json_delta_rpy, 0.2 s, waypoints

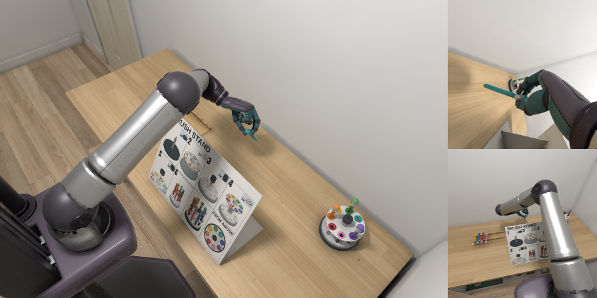R 636 23 1020, -16 -61 -77, 72 -61 33, 10, tips 15 34 124, 24 60 125, 6 60 125, -10 43 56, -22 42 51. Base. Camera 114 -480 1836, 39 48 -79, 78 -63 0

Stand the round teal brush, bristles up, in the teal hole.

{"arm": {"position": {"x": 18.7, "y": -82.1, "z": 25.9}, "rotation": {"roll": -10.3, "pitch": 11.3, "yaw": 4.0}, "grip": 0.00, "thumb": {"thumb_x": 1.7, "thumb_y": 17.4, "thumb_z": -5.9}, "index": {"index_x": -1.3, "index_y": -7.7, "index_z": -2.6}, "middle": {"middle_x": 0.2, "middle_y": -8.9, "middle_z": -3.6}, "ring": {"ring_x": -0.1, "ring_y": 0.2, "ring_z": -0.3}, "little": {"little_x": 0.6, "little_y": -0.8, "little_z": 0.9}}, "base": {"forward": 0.0, "left": 0.1, "turn_left": 0.0}}
